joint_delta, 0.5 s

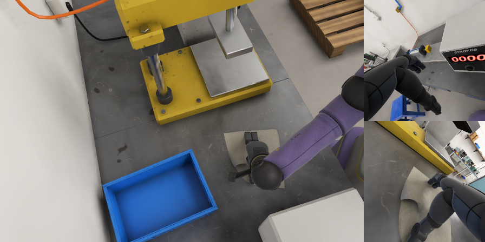R joints 15 3 27 66 -34 -103 127, 297 -466 1, -2 -1 -100, -90 -43 2, 83, tips 16 -30 90, 26 111 94, 7 111 94. L joints 44 4 -75 114 6 -112 77, 348 -41 250, 0 0 -100, -100 0 0, 83, tips 17 11 104, 26 -92 107, 7 -92 107. Torso joints 499. Camera 618 -421 868, -35 -30 -89, -48 87 -11

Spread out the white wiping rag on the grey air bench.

R480497487630498402445500t502498498i500502498m500502498 L500500500501500499500500
